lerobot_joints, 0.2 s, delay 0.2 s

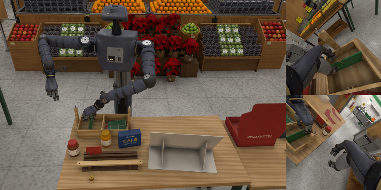R joints 57 92 -69 125 76 -42 13, 433 -349 244, 0 0 -100, 91 42 0, 22, tips 15 28 124, 23 65 126, 6 66 125, -10 40 66, -22 39 60. L joints 76 13 -109 88 69 -27 10, 464 -115 104, 0 -7 -100, -26 96 -7, 26, tips 15 -26 125, 24 -67 126, 6 -67 126, -10 -40 66, -21 -40 59. Torso joints 849. Base. Camera 1760 414 1231, -82 -10 -56, -14 99 2
{"right_j1.pos": 56.7, "right_j2.pos": 92.2, "right_j3.pos": -69.5, "right_j4.pos": 124.6, "right_j5.pos": 75.9, "right_j6.pos": -42.4, "right_j7.pos": 12.7, "right_grip.pos": 23, "right_thumb_x.pos": 14.9, "right_thumb_y.pos": 28.2, "right_thumb_z.pos": 124.2, "right_index_x.pos": 23.2, "right_index_y.pos": 65.3, "right_index_z.pos": 125.5, "right_middle_x.pos": 6.4, "right_middle_y.pos": 65.8, "right_middle_z.pos": 125.0, "right_ring_x.pos": -9.9, "right_ring_y.pos": 40.0, "right_ring_z.pos": 66.0, "right_little_x.pos": -21.5, "right_little_y.pos": 38.9, "right_little_z.pos": 59.9, "left_j1.pos": 75.9, "left_j2.pos": 13.1, "left_j3.pos": -109.3, "left_j4.pos": 88.4, "left_j5.pos": 69.4, "left_j6.pos": -26.7, "left_j7.pos": 10.2, "left_grip.pos": 27, "left_thumb_x.pos": 14.8, "left_thumb_y.pos": -26.4, "left_thumb_z.pos": 124.7, "left_index_x.pos": 23.6, "left_index_y.pos": -67.1, "left_index_z.pos": 125.5, "left_middle_x.pos": 6.1, "left_middle_y.pos": -67.1, "left_middle_z.pos": 125.6, "left_ring_x.pos": -9.8, "left_ring_y.pos": -40.4, "left_ring_z.pos": 65.7, "left_little_x.pos": -21.1, "left_little_y.pos": -39.8, "left_little_z.pos": 58.9, "t1.pos": 848.8, "forward.pos": 0.0, "left.pos": 0.0, "turn_left.pos": 0.0}

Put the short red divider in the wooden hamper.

{"right_j1.pos": 56.8, "right_j2.pos": 92.2, "right_j3.pos": -69.4, "right_j4.pos": 124.6, "right_j5.pos": 76.0, "right_j6.pos": -42.5, "right_j7.pos": 12.6, "right_grip.pos": 23, "right_thumb_x.pos": 14.9, "right_thumb_y.pos": 28.3, "right_thumb_z.pos": 124.2, "right_index_x.pos": 23.2, "right_index_y.pos": 66.1, "right_index_z.pos": 125.1, "right_middle_x.pos": 6.4, "right_middle_y.pos": 65.8, "right_middle_z.pos": 125.0, "right_ring_x.pos": -9.9, "right_ring_y.pos": 40.1, "right_ring_z.pos": 65.6, "right_little_x.pos": -21.4, "right_little_y.pos": 38.9, "right_little_z.pos": 60.0, "left_j1.pos": 77.9, "left_j2.pos": 13.6, "left_j3.pos": -108.6, "left_j4.pos": 90.3, "left_j5.pos": 70.6, "left_j6.pos": -28.1, "left_j7.pos": 10.9, "left_grip.pos": 27, "left_thumb_x.pos": 14.8, "left_thumb_y.pos": -26.7, "left_thumb_z.pos": 124.7, "left_index_x.pos": 23.6, "left_index_y.pos": -67.2, "left_index_z.pos": 125.5, "left_middle_x.pos": 6.1, "left_middle_y.pos": -67.1, "left_middle_z.pos": 125.6, "left_ring_x.pos": -9.8, "left_ring_y.pos": -40.2, "left_ring_z.pos": 65.6, "left_little_x.pos": -21.3, "left_little_y.pos": -38.9, "left_little_z.pos": 59.7, "t1.pos": 848.1, "forward.pos": 0.0, "left.pos": 0.0, "turn_left.pos": 0.0}
